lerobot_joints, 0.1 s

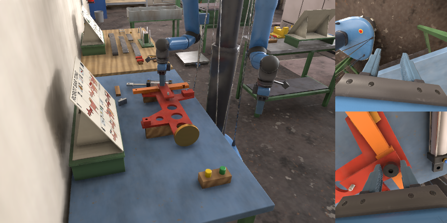R joints 11 -22 123 0 -101 -121, 295 -255 123, 0 1 -100, -94 -35 0, 42. L joints 16 -3 111 0 -108 -101, 397 309 148, 0 0 -100, 99 10 0, 46. Torso joints 830. Base. Camera 1491 351 765, -76 -36 -54, -43 90 0
{"right_j1.pos": 10.7, "right_j2.pos": -21.8, "right_j3.pos": 122.5, "right_j4.pos": 0.3, "right_j5.pos": -100.7, "right_j6.pos": -121.2, "right_grip.pos": 44, "left_j1.pos": 16.3, "left_j2.pos": -3.2, "left_j3.pos": 111.0, "left_j4.pos": -0.1, "left_j5.pos": -107.7, "left_j6.pos": -100.5, "left_grip.pos": 49, "t1.pos": 830.1, "forward.pos": 0.0, "left.pos": 0.0, "turn_left.pos": 0.0}

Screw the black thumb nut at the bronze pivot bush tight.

{"right_j1.pos": 10.6, "right_j2.pos": -21.5, "right_j3.pos": 122.3, "right_j4.pos": 0.3, "right_j5.pos": -100.9, "right_j6.pos": -149.6, "right_grip.pos": 44, "left_j1.pos": 16.3, "left_j2.pos": -3.2, "left_j3.pos": 111.0, "left_j4.pos": -0.1, "left_j5.pos": -107.7, "left_j6.pos": -100.5, "left_grip.pos": 49, "t1.pos": 830.0, "forward.pos": 0.1, "left.pos": -0.1, "turn_left.pos": 0.0}
